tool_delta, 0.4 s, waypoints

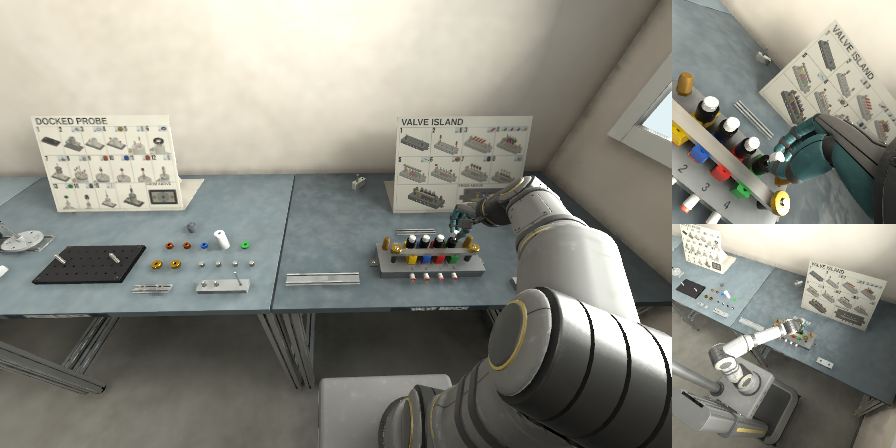R 303 443 427, -1 100 0, -2 0 100, 8, tips 12 28 104, 18 51 105, 3 48 105. Base. Camera 550, 0 69 72, 100 0 0

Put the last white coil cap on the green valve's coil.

R500499508500500500492t500506498i499497499m500498499 B500500500
